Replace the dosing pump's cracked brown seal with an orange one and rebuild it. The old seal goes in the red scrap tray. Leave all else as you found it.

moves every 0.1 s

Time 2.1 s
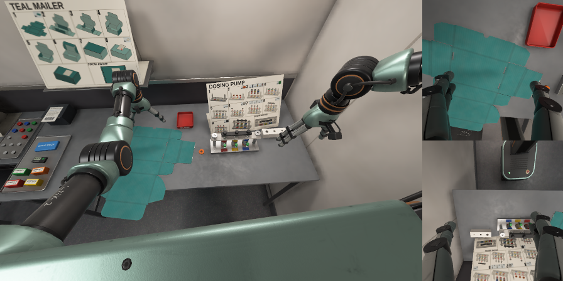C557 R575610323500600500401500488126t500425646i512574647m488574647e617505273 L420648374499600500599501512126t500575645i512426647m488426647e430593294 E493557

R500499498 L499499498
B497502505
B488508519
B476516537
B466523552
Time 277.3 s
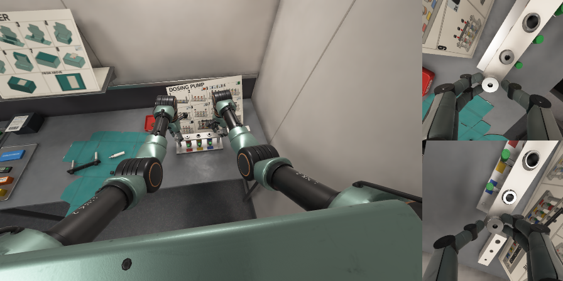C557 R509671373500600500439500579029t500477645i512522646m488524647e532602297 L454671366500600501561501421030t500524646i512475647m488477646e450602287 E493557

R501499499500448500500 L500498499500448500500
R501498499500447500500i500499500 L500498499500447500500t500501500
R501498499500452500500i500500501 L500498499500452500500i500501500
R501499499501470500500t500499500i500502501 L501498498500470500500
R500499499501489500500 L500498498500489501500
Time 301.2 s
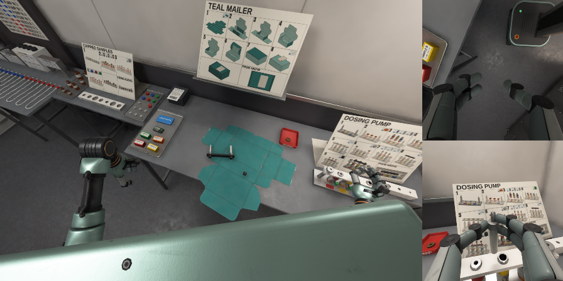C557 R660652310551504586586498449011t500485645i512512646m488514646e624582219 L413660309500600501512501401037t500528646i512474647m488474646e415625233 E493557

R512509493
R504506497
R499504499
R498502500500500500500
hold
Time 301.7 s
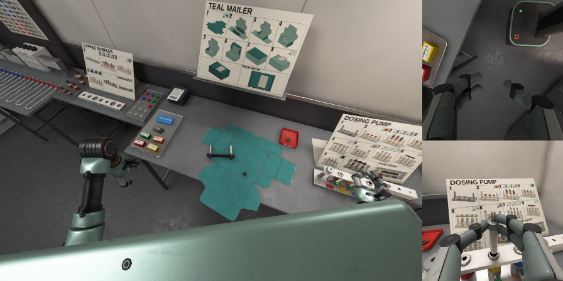C557 R663656309551504586586498449011t500485645i512512646m488514646e622586218 L413660309500600501512501401037t500528646i512474647m488474646e415625233 E493557

hold
hold
R499500499
R499501499501500499500
R500502499
R500502499502500499500
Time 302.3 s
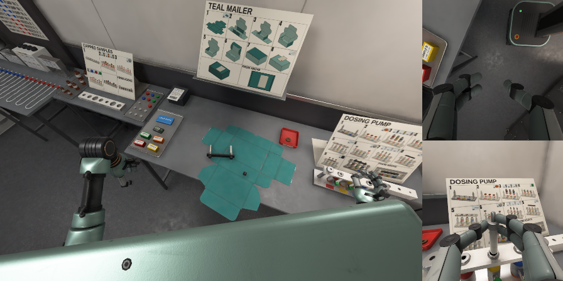C557 R663657309551503586586497449011t500485645i512512646m488514646e621588218 L413660309500600501512501401037t500528646i512474647m488474646e415625233 E493557

R500501499
R499501499
R499501500501500499500
R499501499502500499500
hold
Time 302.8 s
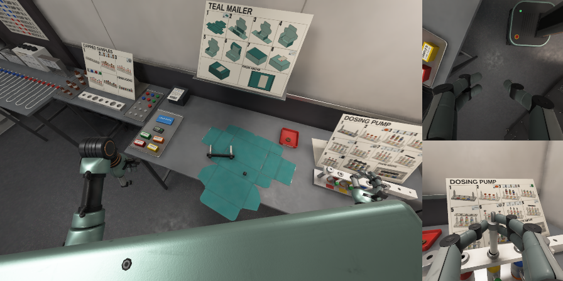C557 R664658309551500586586497449011t500485645i512512646m488514646e618592217 L413660309500600501512501401037t500528646i512474647m488474646e415625233 E493557

hold
hold
Ri500491496m500488496
R499499500
R499499501
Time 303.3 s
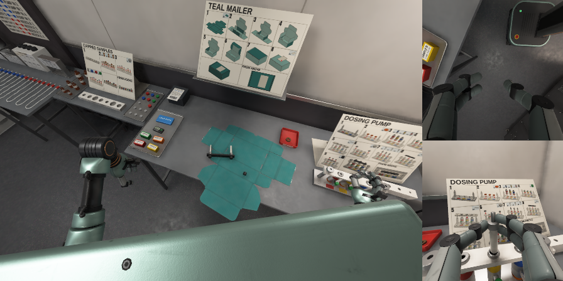C557 R663658309551500586586498449011t500485645i512512646m488514646e618592218 L413660309500600501512501401037t500528646i512474647m488474646e415625233 E493557

hold
R499501499
R499503499
R499504499
R499504499
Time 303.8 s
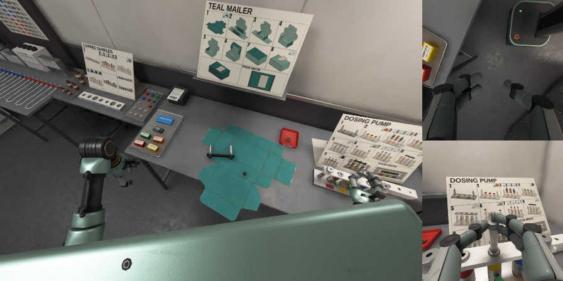C557 R663660310551500586586498449011t500485645i512512646m488514647e617594218 L413660309500600501512501401037t500528646i512474647m488474646e415625233 E493557

R500504499
R500504499
R499504500
R499504500
R499504499
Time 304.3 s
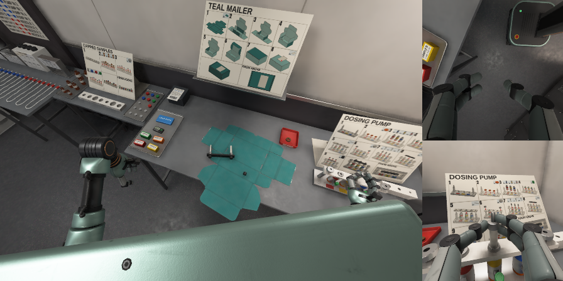C557 R663663310551500586586498449011t500485645i512512646m488514646e615597219 L413660309500600501512501401037t500528646i512474647m488474646e415625233 E493557

R499504499
R500504499
R500504499
R499504499
R499504499
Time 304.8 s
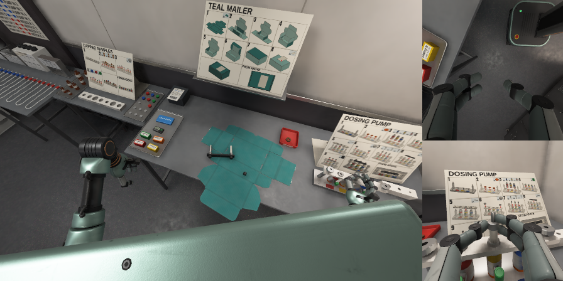C557 R663666310551500586586498449011t500485645i512512646m488514647e612600219 L413660309500600501512501401037t500528646i512474647m488474646e415625233 E493557

R499504499
R500505499
R500503499
hold
R499499499
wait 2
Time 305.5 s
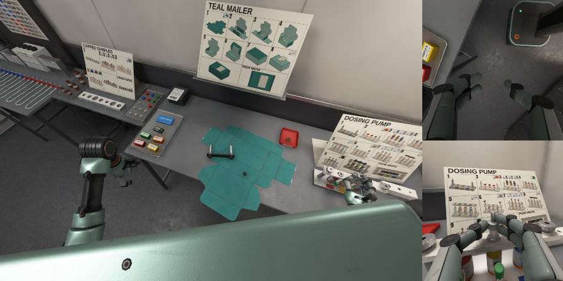C557 R663668310551500586586498449011t500485645i512512646m488514647e611602221 L413660309500600501512501401037t500528646i512474647m488474646e415625233 E493557

Rt500507497i500495498m500494498
Rt500499500i500499500m500499500
Rt500498500i500502500m500501500
Rt500498500i500503500m500503500
Rt500497500i500504500m500504500
Rt500493500i500510500m500508500
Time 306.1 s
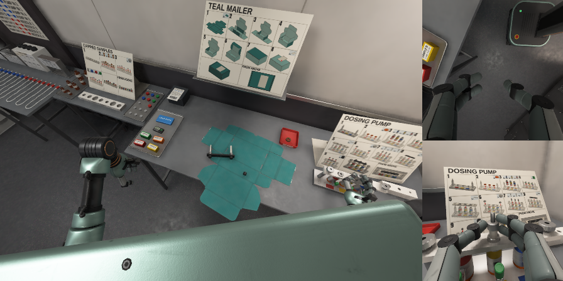C557 R663668310551500586586498449017t500481645i512514646m488518647e611602220 L413660309500600501512501401037t500528646i512474647m488474646e415625233 E493557

Rt500492500m500508499
Rt500495501i500507501m500505500
Rt500499500m500502500
hold
Ri500501500
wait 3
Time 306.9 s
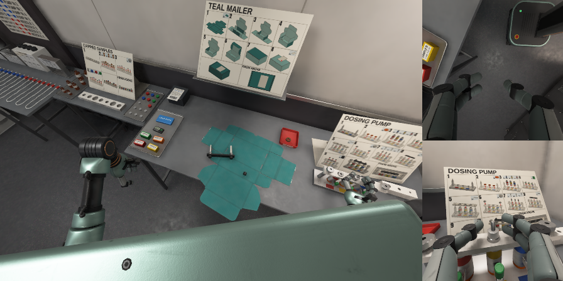C557 R663668310551500586586498449031t500475645i512524647m488524647e611602221 L413660309500600501512501401037t500528646i512474647m488474646e415625233 E493557

R494497493
R488493487
R481487484501500501500
R474482486503501503500
R470482491511504513500
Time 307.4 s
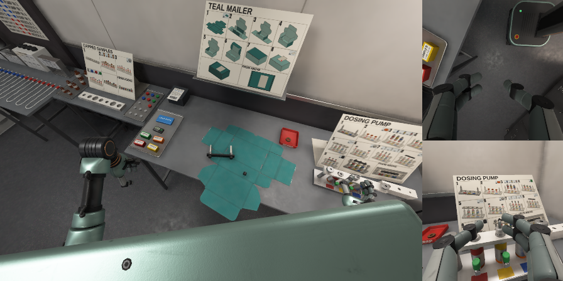C557 R654663304553499585585504447031t500475645i512524647m488524647e612597213 L413660309500600501512501401037t500528646i512474647m488474646e415625233 E493557

R468484497520507523500
R468487502526509528500
R470490505527510528500
R473494507527509528500
R475497508528509527500
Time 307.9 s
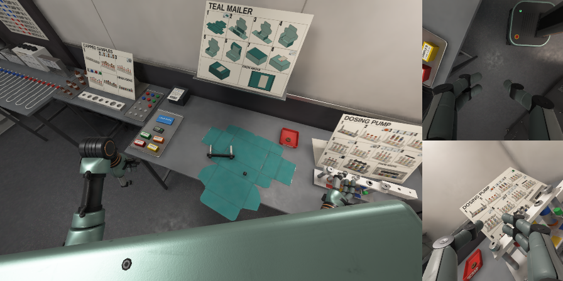C557 R639658305569493572557568453031t500475645i512524647m488524647e603603208 L413660309500600501512501401037t500528646i512474647m488474646e415625233 E493557

R475498509529509527500
R475498509529509527500
R477499509528509526500
R478500509529510525500
R479502509529510524500
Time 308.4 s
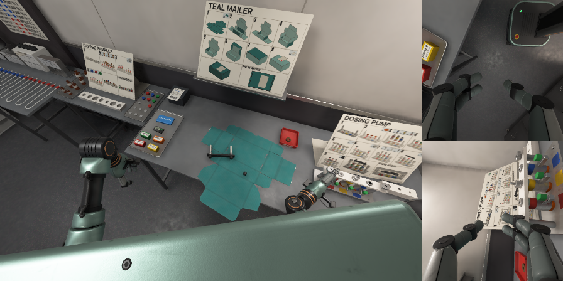C557 R626658310584496554507600496031t500475645i512524647m488524647e587615212 L413660309500600501512501401037t500528646i512474647m488474646e415625233 E493557

R479503510531510524500
R480503510530511523500
R481503510531512524500
R482502509531512523500
R482501508530513521500
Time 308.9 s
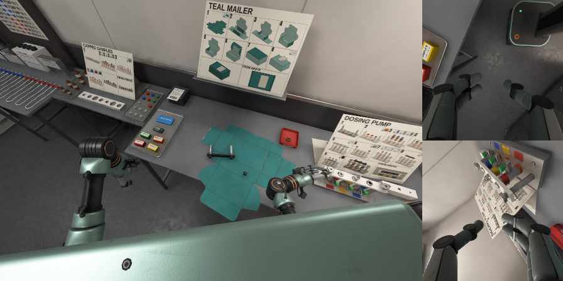C557 R616660315593508537474584548031t500475645i512524647m488524647e572624221 L413660309500600501512501401037t500528646i512474647m488474646e415625233 E493557

R482501508531514521500
R483501509530515521500
R482501509530516520500
R481502510531517520500
R481503510530518520500
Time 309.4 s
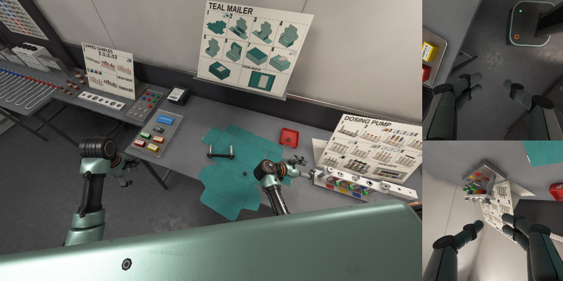C557 R605662321594531518474523594031t500475645i512524647m488524647e561627231 L413660309500600501512501401037t500528646i512474647m488474646e415625233 E493557

R482502509530519520500
R482501508529520519500
R482501507528522519500
R482502506527523519500
R480502506527524519500
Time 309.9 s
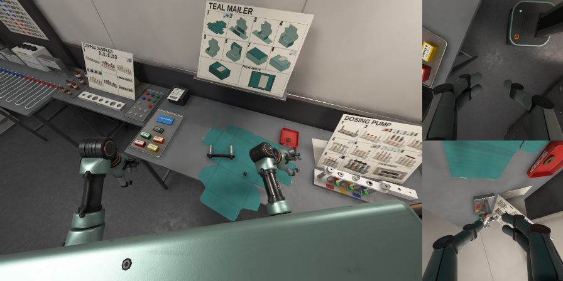C557 R595663325582557505516468593031t500475645i512524647m488524647e557628242 L413660309500600501512501401037t500528646i512474647m488474646e415625233 E493557

R479502505525525518500
R479502504524526518500
R479504504523527519500
R479507503521528519500
R478508502520530519500
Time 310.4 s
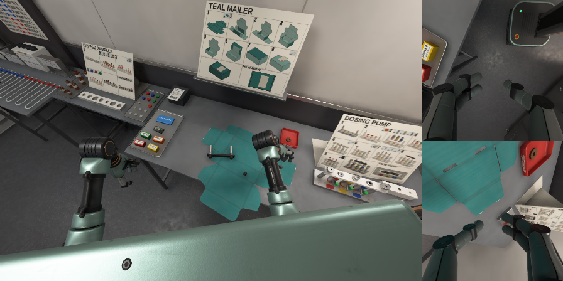C557 R584666327561579499565450558031t500475645i512524647m488524647e558628249 L413660309500600501512501401037t500528646i512474647m488474646e415625233 E493557

R477508500519531520500
R475508498516531520500
R473509496514531520500
R470510497512532521500
R467511498509533522500
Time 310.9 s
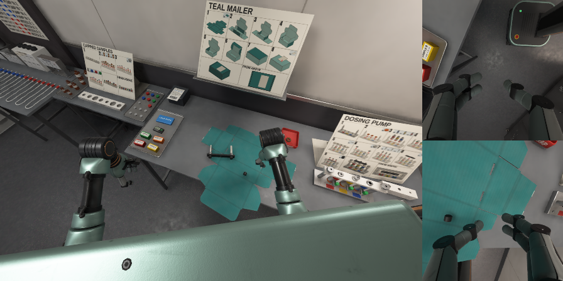C557 R568672326526596499596474494031t500475645i512524647m488524647e563628249 L413660309500600501512501401037t500528646i512474647m488474646e415625233 E493557

R464512498506531521500
R461514498504527519500
R463513498502516512500
R466512498
R475508499
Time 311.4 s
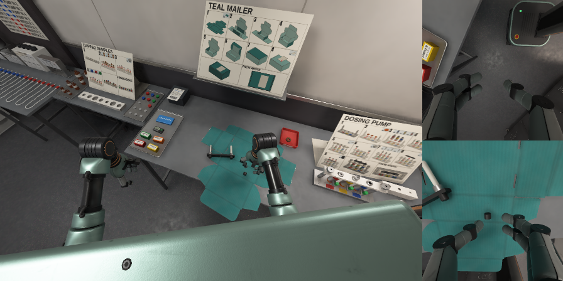C557 R546680326500600500590500457031t500475645i512524647m488524647e557628248 L413660309500600501512501401037t500528646i512474647m488474646e415625233 E493557

R485504499
R494501499
R497501498
hold
hold
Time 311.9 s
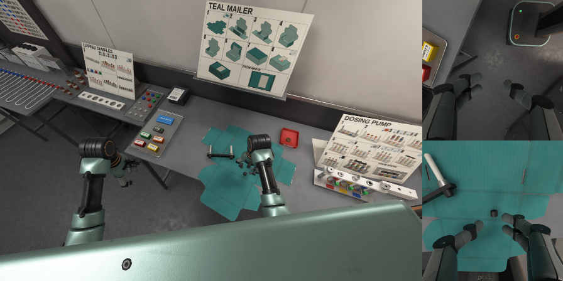C557 R543681326500600500590500457031t500475645i512524647m488524647e552628247 L413660309500600501512501401037t500528646i512474647m488474646e415625233 E493557

hold
hold
hold
R501499500
hold
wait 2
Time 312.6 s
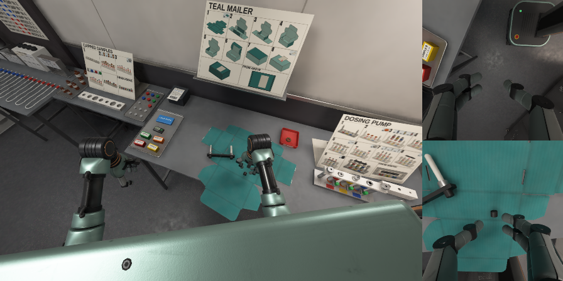C557 R543681326500600500590500457031t500475645i512524647m488524647e552628247 L413660309500600501512501401037t500528646i512474647m488474646e415625233 E493557

R501508500
R501517500500501500500
R501521499
R502523499
R502519498501500500500
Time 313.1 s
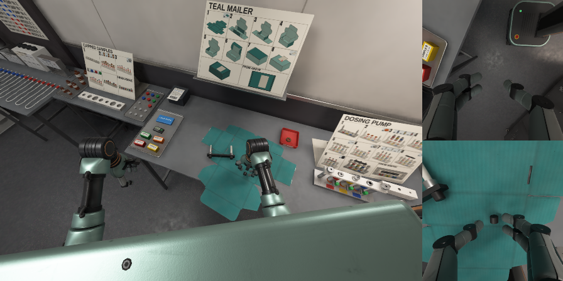C557 R543690326500600499590500456031t500475645i512524647m488524647e553628248 L413660309500600501512501401037t500528646i512474647m488474646e415625233 E493557

R501511499
R500506498
R499502499
R499501499
hold
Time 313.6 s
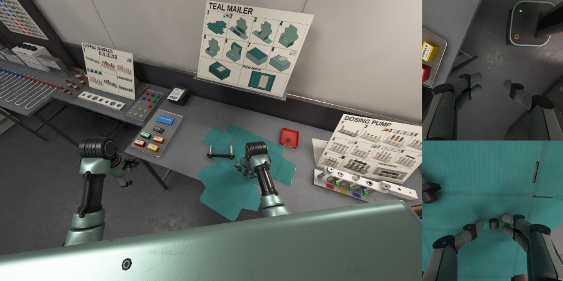C557 R543694326500600500590500456031t500475645i512524647m488524647e553628247 L413660309500600501512501401037t500528646i512474647m488474646e415625233 E493557

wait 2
R500500498t500504500i500495500m500495500
R500502498
Rt500504500i500495500m500495500
R501500499t500504500i500495500m500495500
Rt500504500i500495500m500495500
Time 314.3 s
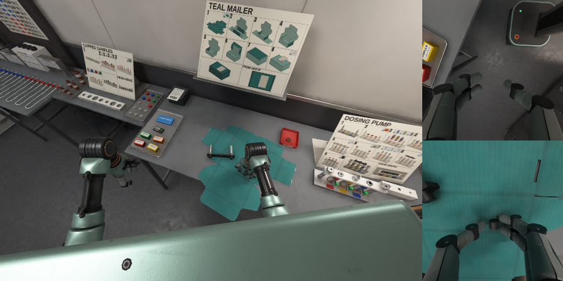C557 R543695326500600500590500456021t500480645i512518647m488519647e553628247 L413660309500600501512501401037t500528646i512474647m488474646e415625233 E493557

Rt500504500i500495500m500495500
Rt500504500i500495500m500495500
Rt500504500i500495500m500495500
Rt500499500i500495500m500499500
Rt500503499i500498499m500497499
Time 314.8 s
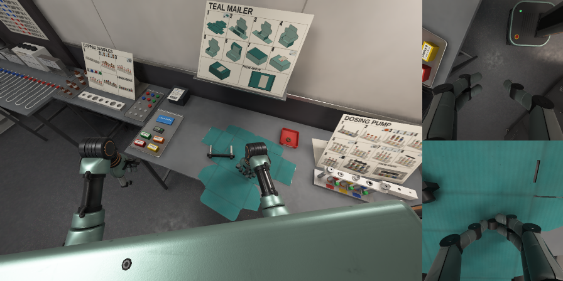C557 R543695326500600500590500456013t500483646i512512647m488514647e553628247 L413660309500600501512501401037t500528646i512474647m488474646e415625233 E493557

R500498499t500508496i500495497m500494497
R500492499t500513495i500493496m500492496
R503483499500499499500t500509497i500496498m500493497
R512473498499493495500m500491497
R523467497498486491500i500500501m500489496
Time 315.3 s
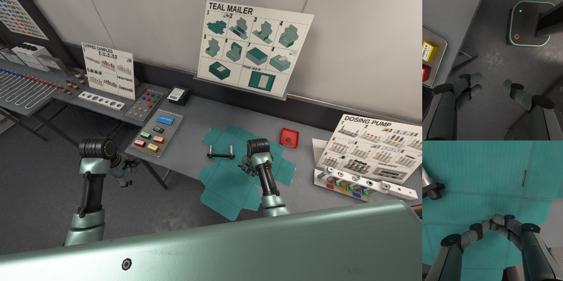C557 R547686325505600500593495463007t500487644i512508644m488515647e553628246 L413660309500600501512501401037t500528646i512474647m488474646e415625233 E493557

R533471498496477486500t500507497m500488495
R540477499493470482500t500509496i500498499m500487495
R541479500490467480500t500510496i500497499m500486495
R539480500488466480500
R536483498486467481500
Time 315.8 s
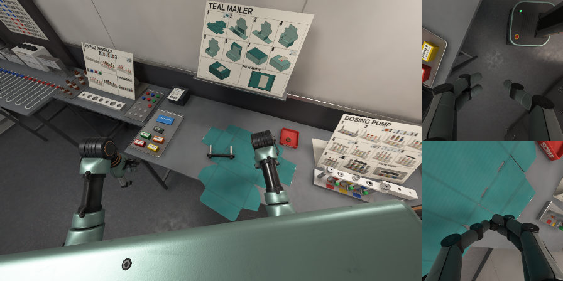C557 R568673325539592497590463523006t500487644i512507645m488514647e555628248 L413660309500600501512501401037t500528646i512474647m488474646e415625233 E493557

R534484497484468481500
R533486496482469482500
R533488496480469483500
R532488496478470483500
R530488495477471483500
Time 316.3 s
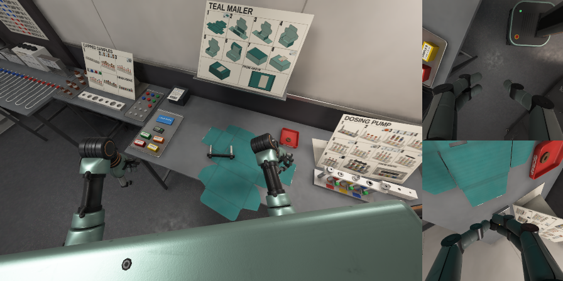C557 R587666324568573498546460579006t500487644i512507645m488514647e556628246 L413660309500600501512501401037t500528646i512474647m488474646e415625233 E493557

R528489493477472483500
R528491491475473483500t500510496i500499500m500485494
R528493490474475484500
R529494491472475484500
R528496491471476484500
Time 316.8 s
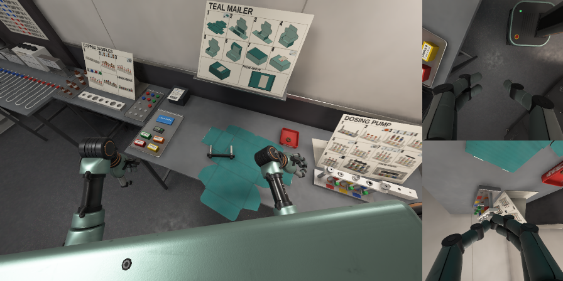C557 R601662320586552505497495600005t500488644i512507645m488513646e562628238 L413660309500600501512501401037t500528646i512474647m488474646e415625233 E493557

R527497490471478483500
R527497488471479483500
R526497487470480483500
R525498488469481483500
R525499488469483483500
